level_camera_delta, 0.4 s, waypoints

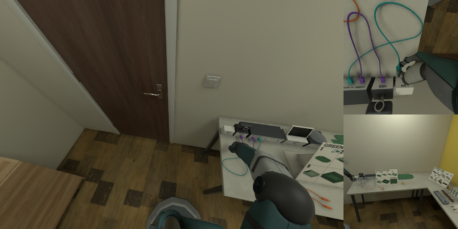R 460 777 322, 66 37 66, -42 90 -9, 0, tips 19 59 115, 26 78 126, 5 41 64. Base. Head 100 54. Camera 877, 0 81 59, 100 0 0

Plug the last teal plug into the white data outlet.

R481526539505506506500t503511493i497488498m500500500 B500500500
